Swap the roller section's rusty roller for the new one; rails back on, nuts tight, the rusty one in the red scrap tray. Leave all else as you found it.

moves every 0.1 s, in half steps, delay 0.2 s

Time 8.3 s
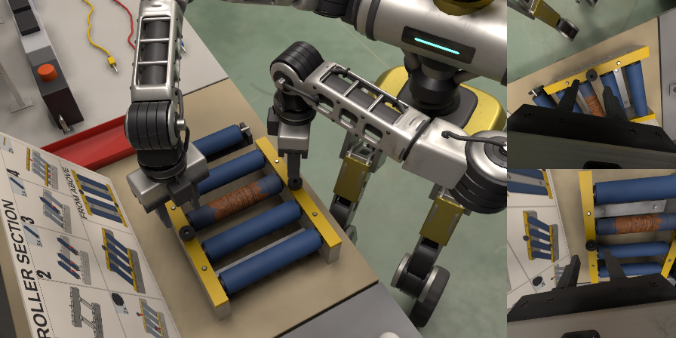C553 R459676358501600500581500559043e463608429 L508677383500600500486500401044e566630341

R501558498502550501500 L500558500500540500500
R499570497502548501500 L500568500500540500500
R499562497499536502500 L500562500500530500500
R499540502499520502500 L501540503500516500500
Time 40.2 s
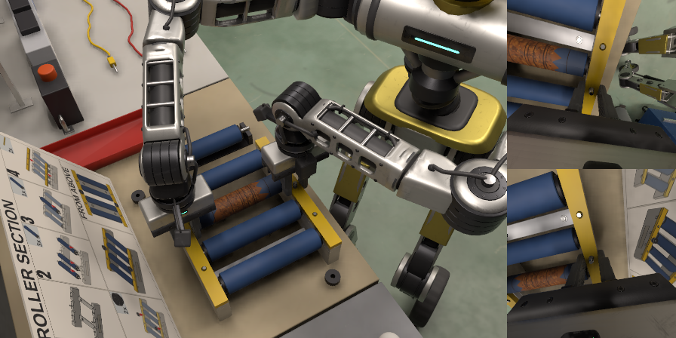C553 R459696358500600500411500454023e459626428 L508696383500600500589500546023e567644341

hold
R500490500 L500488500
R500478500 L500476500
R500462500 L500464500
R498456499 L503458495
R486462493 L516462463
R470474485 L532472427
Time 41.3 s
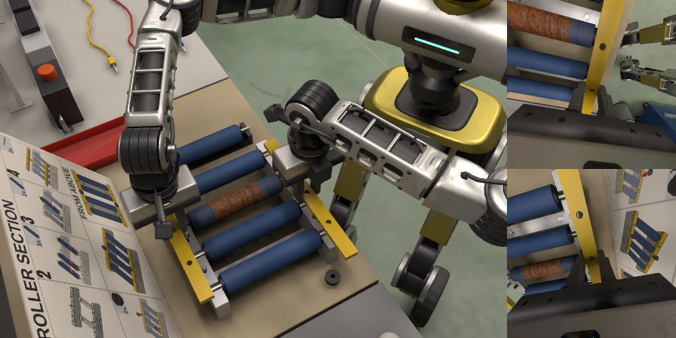C553 R453686355500600500411501454023e460623426 L514685370500600500589500546023e575640333

R487534494 L529498432
R496538498 L520498450
R499550502 L511498474
R500562500 L504498491
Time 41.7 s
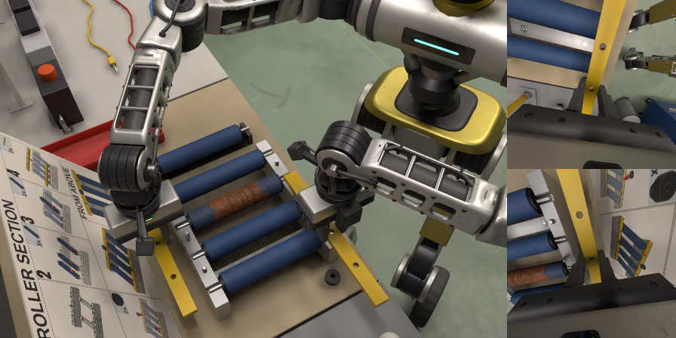C553 R447691352500600501411501454023e461627422 L522685351500600500589500546023e589640324

R500564500
R500556500e503520495 L500500500
R502542501
R502530501
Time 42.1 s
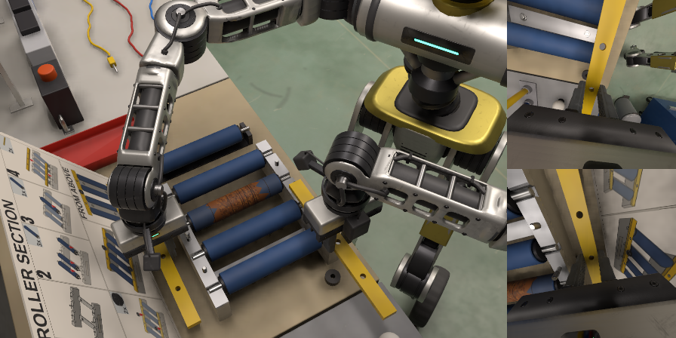C553 R447704352500600501411501454023e461633420 L524685347500600500589500546023e591640323

R500516500
R498502499
hold
hold
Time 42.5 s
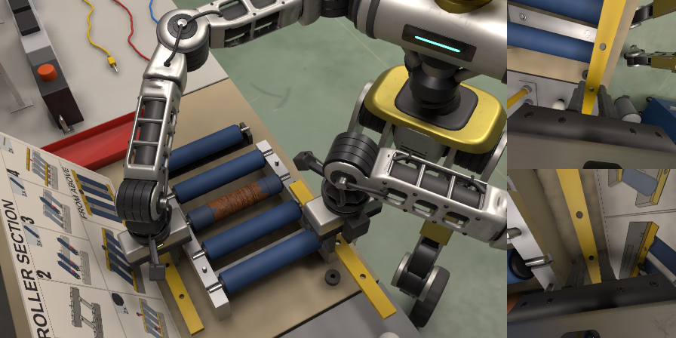C553 R447711352500600500411500454023e462635419 L524685347500600500589500546023e591639323

R502500501500500500514
R502500501500500500508
hold
R499500502
hold
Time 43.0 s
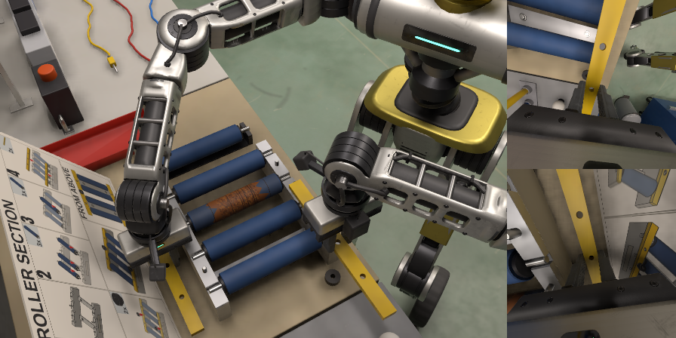C553 R448711352500600500411500454023e462635419 L524685347500600500589500546023e591639323

hold
hold
hold
R500484500
R500454500
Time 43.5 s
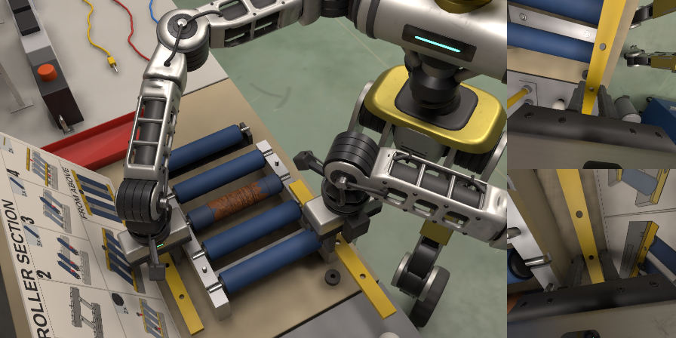C553 R447711352500600500411500454031e462635419 L524685348500600500589500546023e591639323

R500424500
R500404500
R508404506500520500519
R522416518500552500500
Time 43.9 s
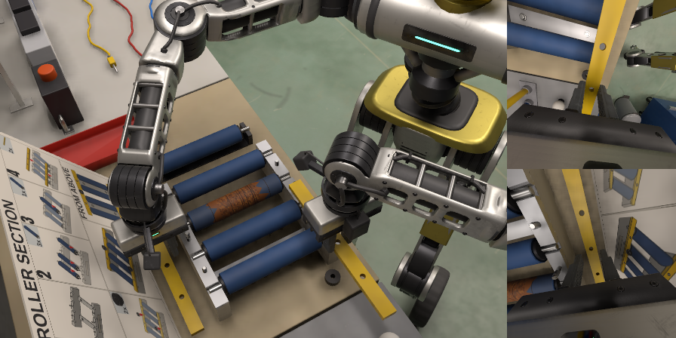C553 R447699352500600500411500454031e461631421 L524685348500600500589500546023e591639323

R544440533500576500500e492456543
R563470549500588500500e489464555
R575490560501590498500e488476561
R578498563501590498500
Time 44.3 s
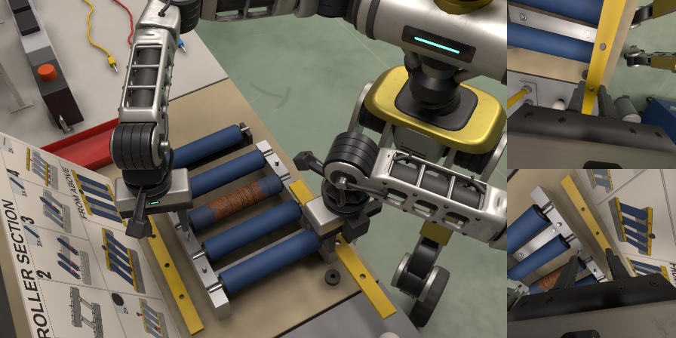C553 R454683357500600500400500494050e460621427 L524686347500600500589500546023e591639323

R580504564501590498500
R578508563500590500500
R566522555501586498500
R548542537501576498500
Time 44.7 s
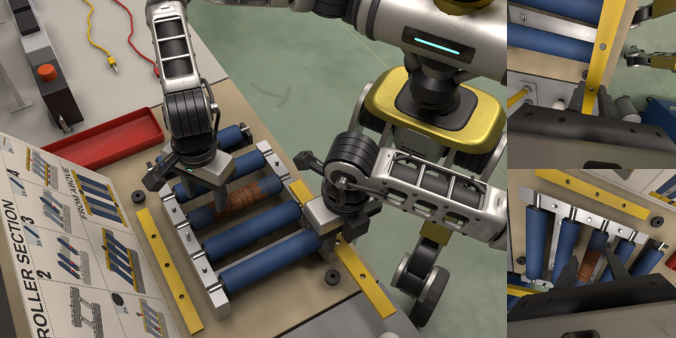C553 R471683371500600499418500557050e457617440 L524685347500600500589500546023e591640323

R528558521501554498500e498510499
R512564508501526498500
R504556502
R500544500
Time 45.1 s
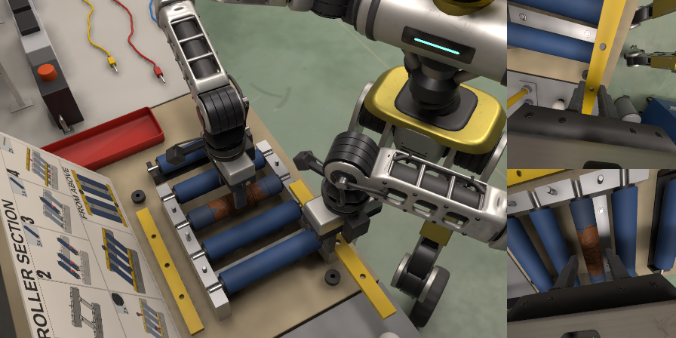C553 R479691378500600500452500588050e456618444 L524685347500600500589500546023e591640323

R500528500
hold
R500502500500500500478
hold
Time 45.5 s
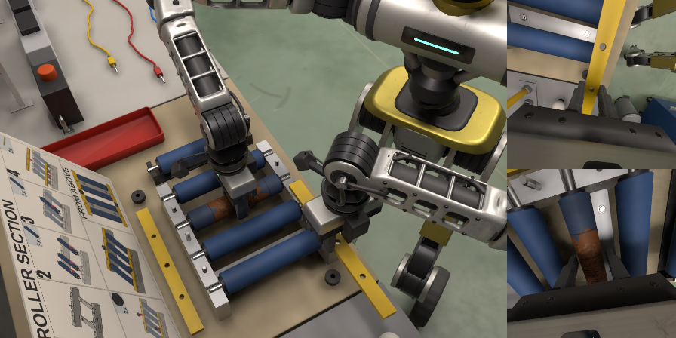C553 R480701378500600500454500589050e456622442 L524685347500600500589500546023e591640323

hold
hold
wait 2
R500464500
R498430504
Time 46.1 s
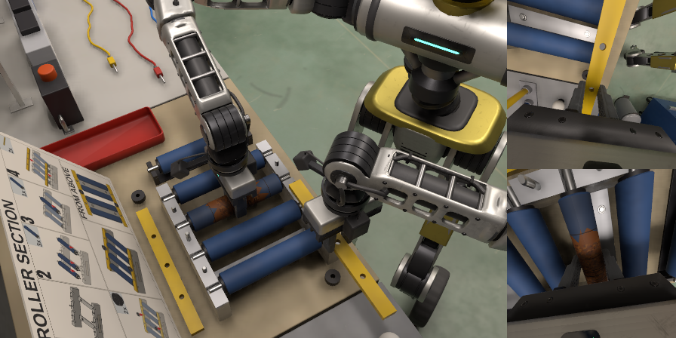C553 R480701378500600500454500589039e456622442 L524685348500600500589500546023e591640323

R481420524
R461434552
R442460576500500500500
R430484591e506522610
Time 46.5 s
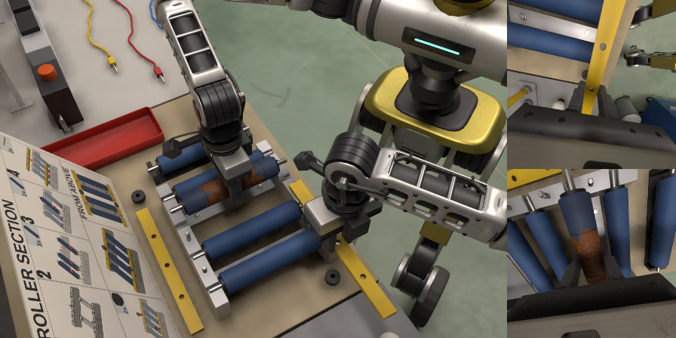C553 R477688382500600500454500589039e456619447 L524685347500600500589500546023e591640323

R427498598e514534612
R427500598e521544606
R426500599e527550598
R423498600e533552590
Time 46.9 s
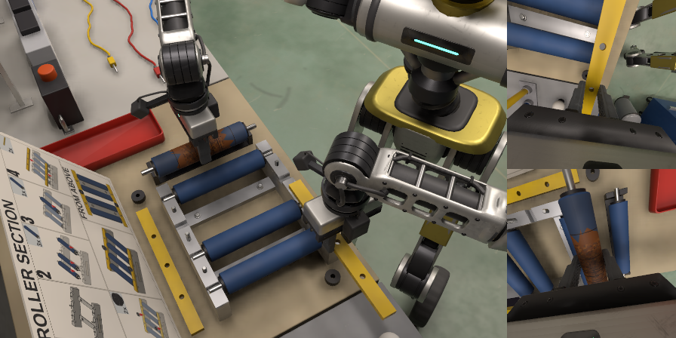C553 R462685401500600500454501589039e457623470 L524685348500600500589500546023e591640323

R417500595
R410502587
R398502566
R387504542
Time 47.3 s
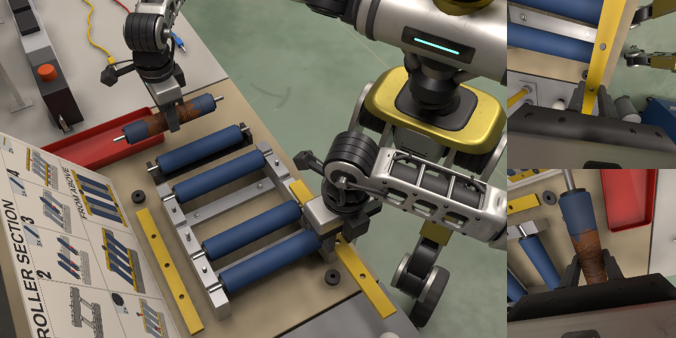C553 R445685421501600499454501589039e463634489 L524685348500600500589500546023e591640323

R380508512
R378510489
R381518474
R391526473
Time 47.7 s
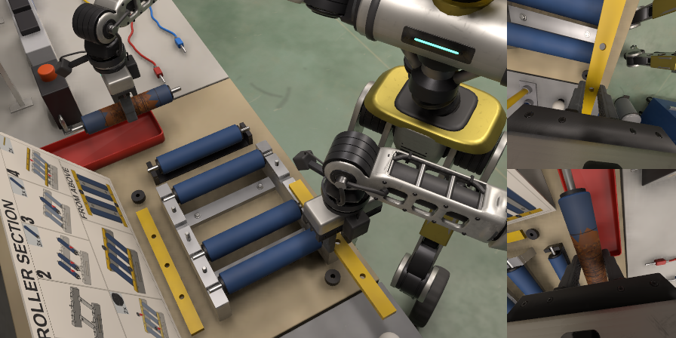C553 R421687428501600500454501589039e463634489 L524685348500600500589500546023e591640323

R424544478
R458560486
R481562493
R493556496
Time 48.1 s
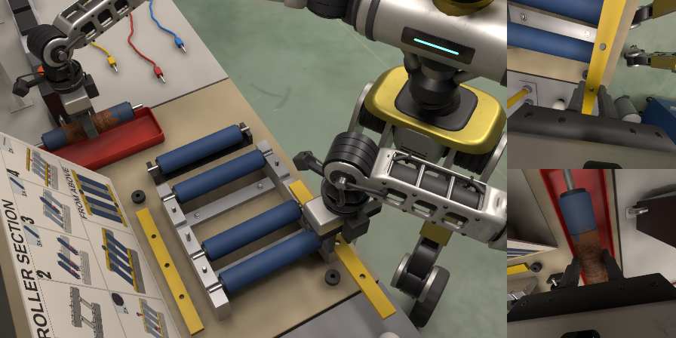C553 R402695423501600500454500589039e456629471 L523685347500600500589500546023e591640323

R498544499
R500530500
R501514498
hold
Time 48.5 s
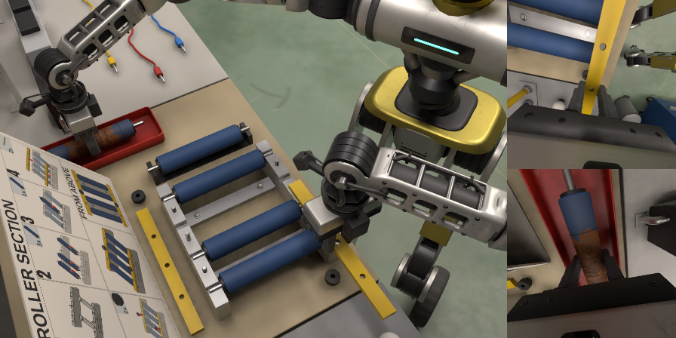C553 R400707423500600500454500589039e455632466 L523685347500600500589500546023e591640323

R500498500
hold
R500500500500498500514
R500500500500498500510
hold
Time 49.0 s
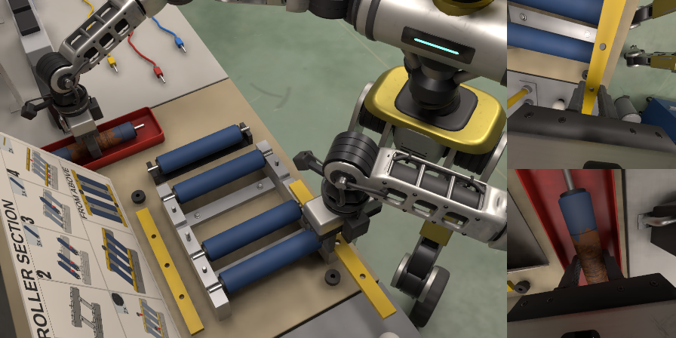C553 R400708423500600500454500589039e455633465 L524685347500600500589500546023e591640323

hold
R502494501
R502458501
R502420501500500500516
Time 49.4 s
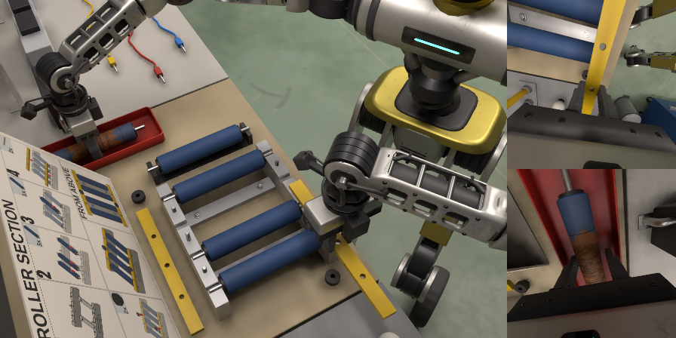C553 R400708423500600500453500589049e455633465 L524685348500600500589500546023e591640323

R506402501
R519406503
R554432509500502500500
R589460513
